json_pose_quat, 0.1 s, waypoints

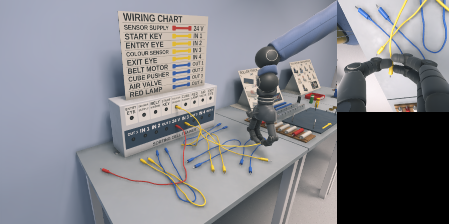R 445 -511 57, -7 5 -100, 79 -60 -9, 0, tips 0 -13 158, 15 5 160, -15 11 160. Base. Camera 294 329 493, 58 -74 -36, -79 -61 -1
{"arm": {"position": [0.445, -0.511, 0.057], "rotation": [0.038, -0.895, -0.444, 0.020], "gripper": 0.000, "thumb": [0.000, -0.013, 0.158], "index": [0.015, 0.005, 0.160], "middle": [-0.015, 0.011, 0.160]}, "base": [0.000, 0.000, 0.000]}

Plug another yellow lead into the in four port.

{"arm": {"position": [0.472, -0.512, 0.075], "rotation": [0.027, -0.799, -0.600, 0.029], "gripper": 0.001, "thumb": [0.000, -0.007, 0.155], "index": [0.015, 0.001, 0.158], "middle": [-0.015, 0.005, 0.158]}}
